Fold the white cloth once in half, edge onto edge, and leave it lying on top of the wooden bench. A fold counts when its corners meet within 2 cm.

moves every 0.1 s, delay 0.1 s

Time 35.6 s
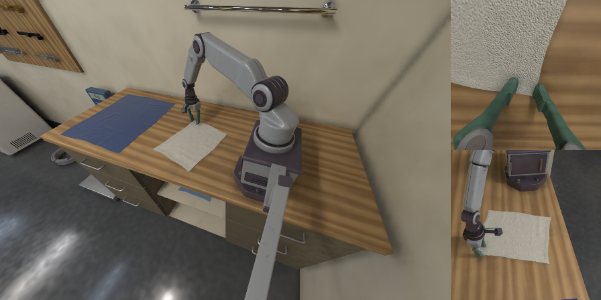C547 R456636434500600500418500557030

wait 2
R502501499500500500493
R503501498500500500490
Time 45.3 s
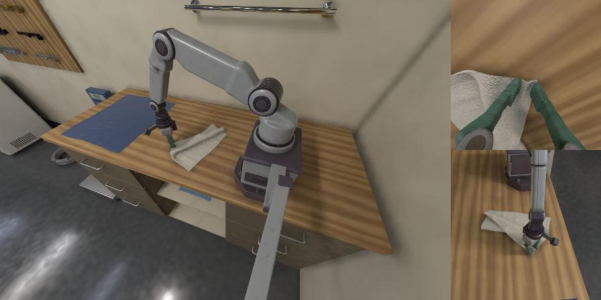C547 R433636385500600500466500594018

R502501495
R502501496500500500495
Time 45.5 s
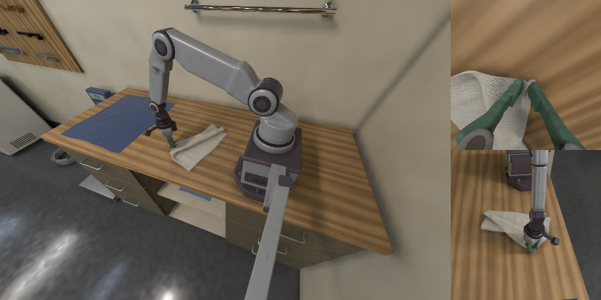C547 R433636384500600500466500594008

R502502495
R502502496
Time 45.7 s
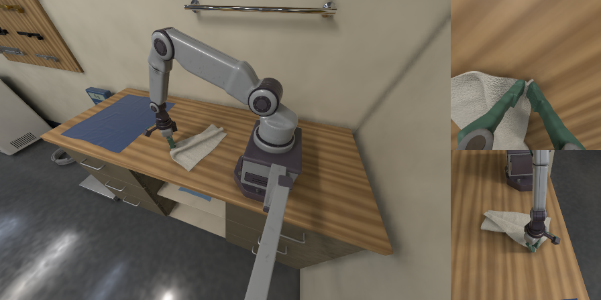C547 R434636384500600500466500594004

hold
hold
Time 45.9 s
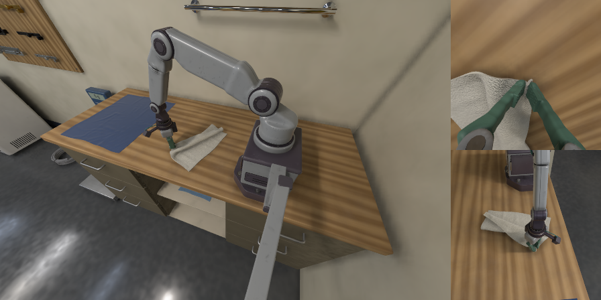C547 R434636383500600500466500594004

hold
R503493497500497500500
R507484495500493500500
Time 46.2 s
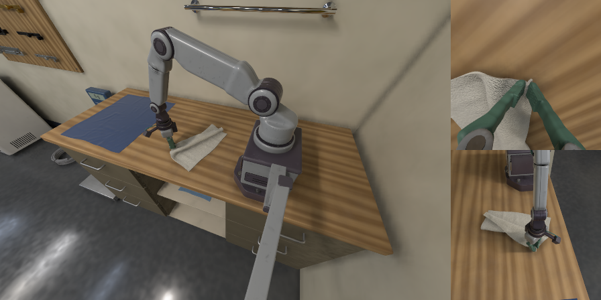C547 R434636383500600500466500594004

R511478492500490500500
R515474490500488499500
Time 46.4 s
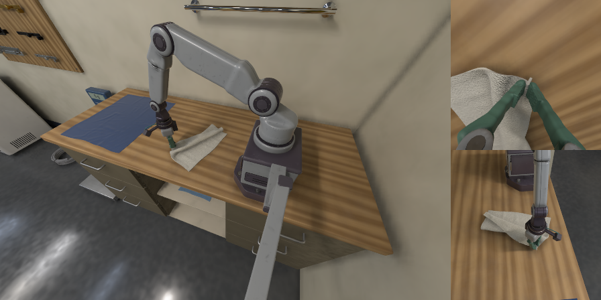C547 R435633382499600500461499592004

R517475486500488499500
R519479482499488499500
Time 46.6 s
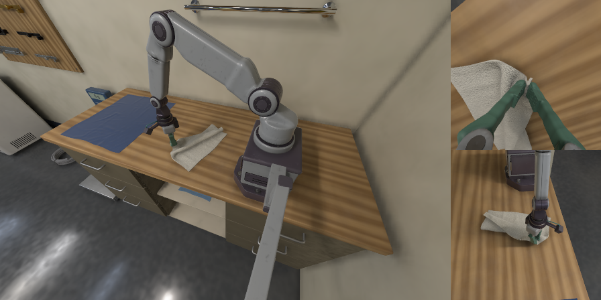C547 R438627380500600501453499588004

R520485478499487499500
R519491474500487500500
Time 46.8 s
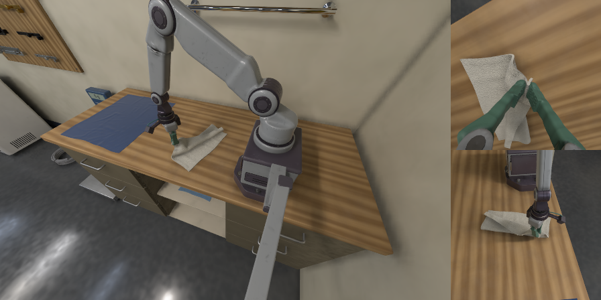C547 R443622376500600500445500584004

R518499472500487500500
R516506471500487499500
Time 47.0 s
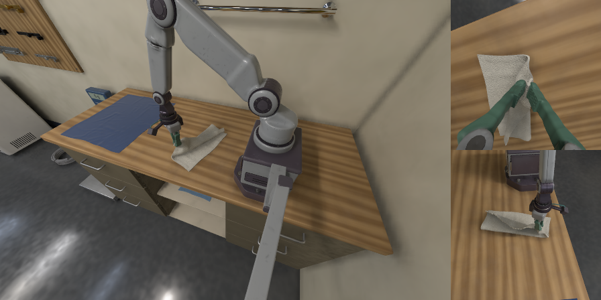C547 R447620370500600500437500578004

R513513472500488499500
R512518474499488500500
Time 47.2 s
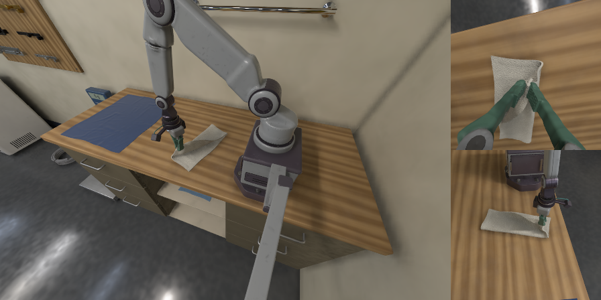C547 R450621364500600500429500571004

R510519480499489500500
R507518486500491500500
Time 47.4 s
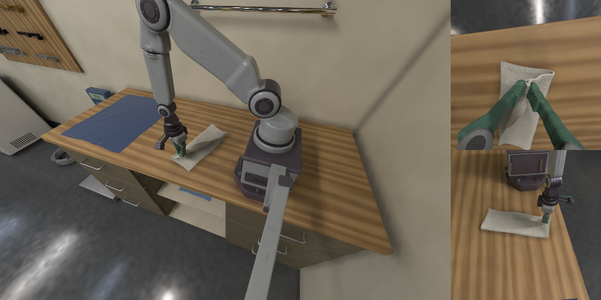C547 R453625358500600500423500564004

R503511492500495500500
R501503498500498500500
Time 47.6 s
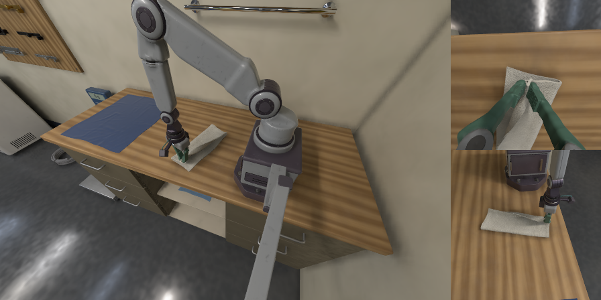C547 R455629354500600500419500558004

hold
hold
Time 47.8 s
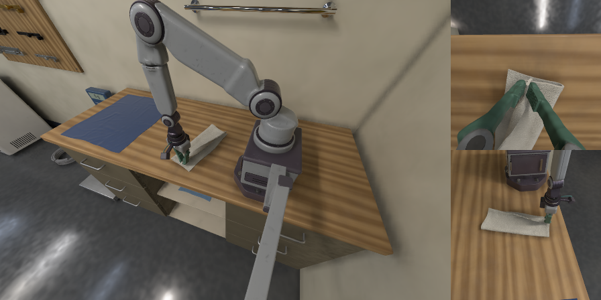C547 R455630354500600500418500557004

hold
R503506499
R506510498500500500511
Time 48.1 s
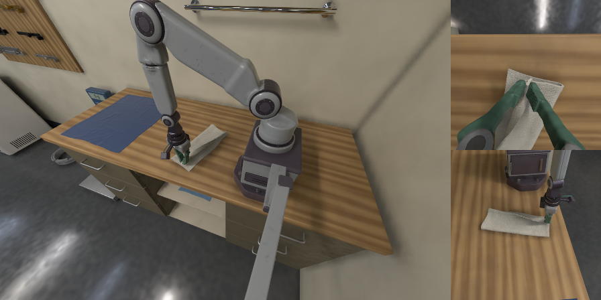C547 R455630354500600500418500557004

R507507497
R505502497500500500522
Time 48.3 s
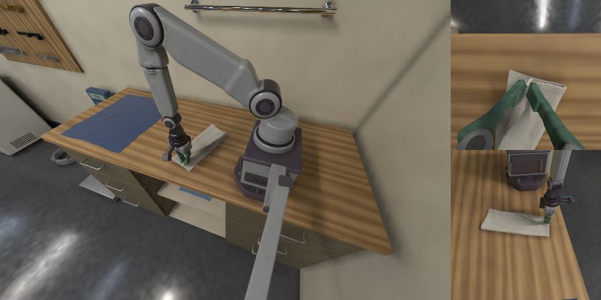C547 R456632354500600500418500557008

R504498497
R504495498500500500515
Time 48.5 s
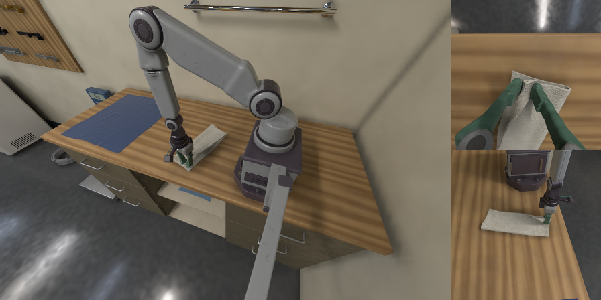C547 R457633353500600500418500557025

R503490498
R501484499500500500505
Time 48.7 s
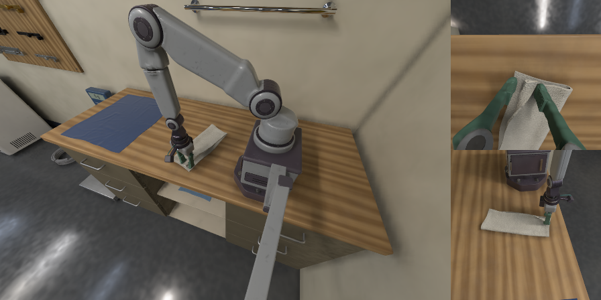C547 R458632352500600500418500557039

R501475502
R502468506500500500504
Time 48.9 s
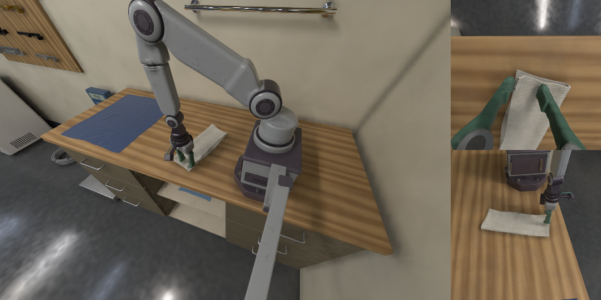C547 R458628352500600500418500557044

R505464512
R507462519500500500505
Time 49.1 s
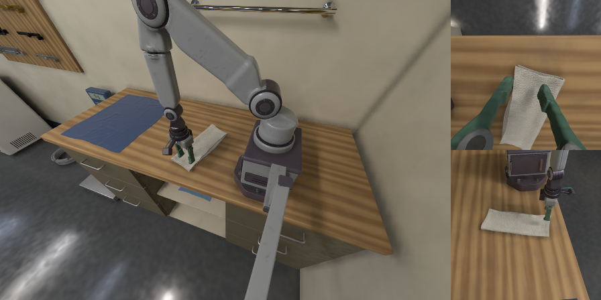C547 R459621353500600500418500557048

R510464526
R511467531500500499505
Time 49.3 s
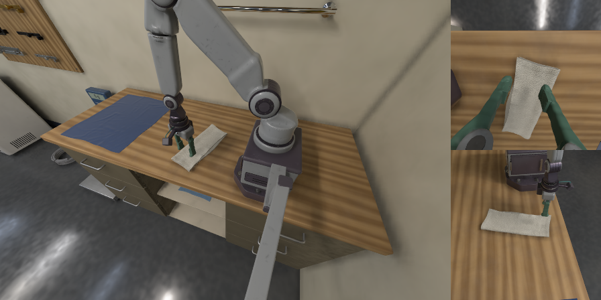C547 R460613357500600500418500557053

R513472534
R514475537500500500505
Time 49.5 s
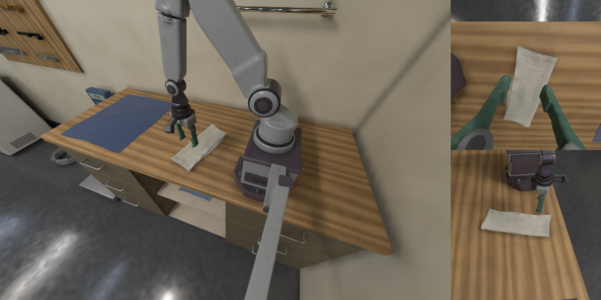C547 R463605364500600500418500557058

R514478539
R515480540501500499505
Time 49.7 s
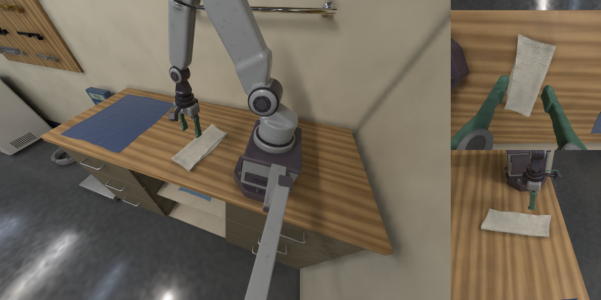C547 R466600372500600499418500557063

R515483541
R515485541
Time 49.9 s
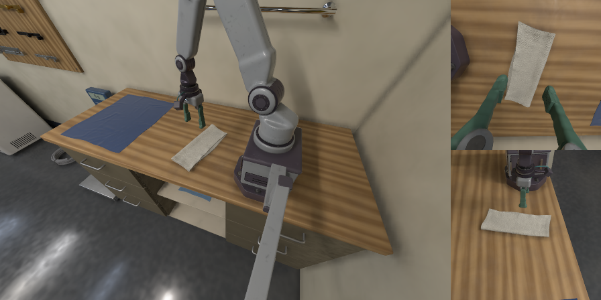C547 R469595380500600499418500557068

R513488535
R509492526
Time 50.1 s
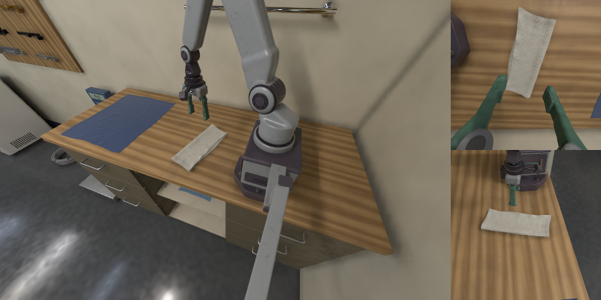C547 R473592389500600499418500557068

R505496515
R502499505500500500503
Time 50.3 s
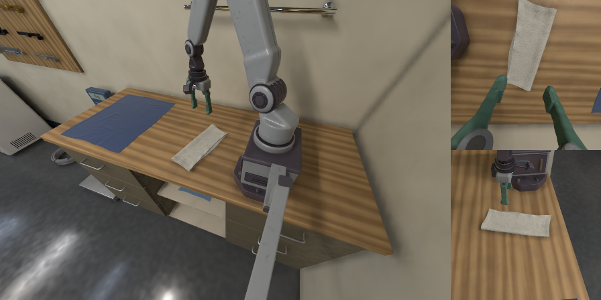C547 R475590395500600500418500557068

hold
hold
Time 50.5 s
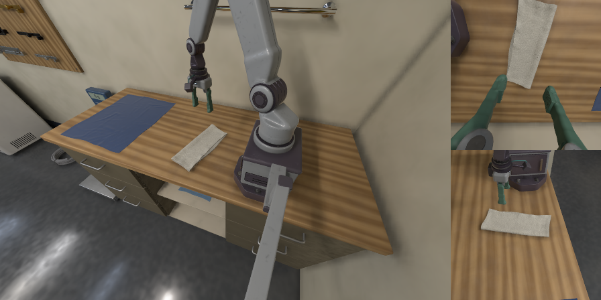C547 R476590396500600499418500557068

hold
hold
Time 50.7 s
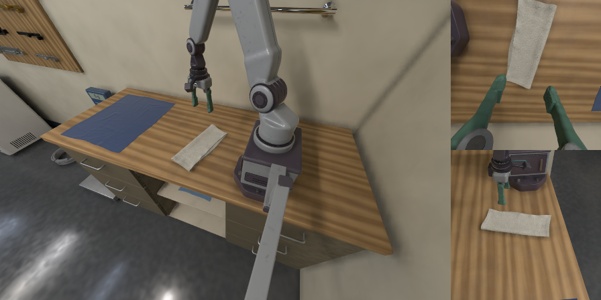C547 R476590396500600499418500557071

hold
hold
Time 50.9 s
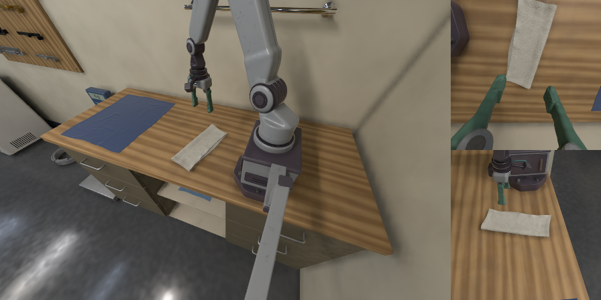C547 R475590396500600500418500557071

hold
hold
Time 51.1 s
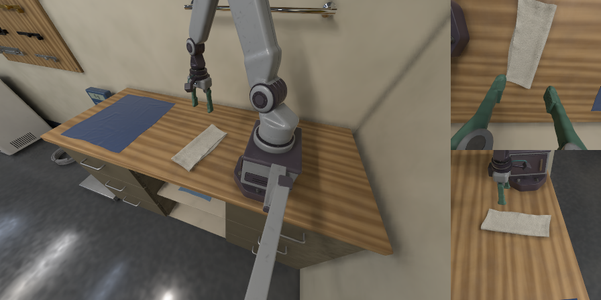C547 R475590396500600500418500557071

hold
hold
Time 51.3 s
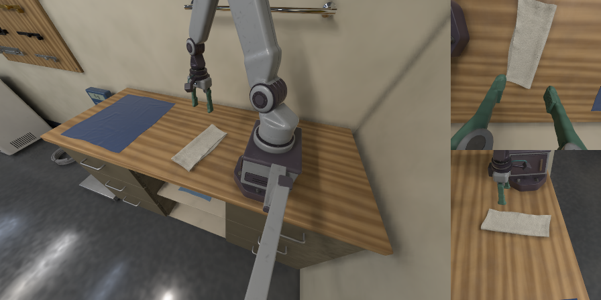C547 R475590396500600500418500557071

done
